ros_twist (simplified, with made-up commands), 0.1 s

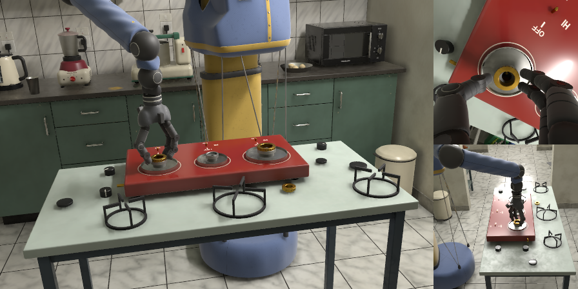R 612 -622 102, 0 0 -100, -30 95 0, 54, tips 0 -39 176, 15 38 178, -15 37 178. Base. Camera 1953 -950 632, -87 35 -34, 39 92 -5

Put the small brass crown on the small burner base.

twist: {linear: {x: 0.000, y: 0.000, z: 0.000}, angular: {x: 0.00, y: 0.00, z: 0.00}}
gripper: {position: 0.071}
thumb: {thumb_x: 0.000, thumb_y: 0.000, thumb_z: 0.000}
index: {index_x: 0.000, index_y: 0.000, index_z: 0.000}
middle: {middle_x: 0.000, middle_y: 0.000, middle_z: 0.000}
cmd_vel: {linear: {x: 0.000, y: 0.000}, angular: {z: 0.00}}
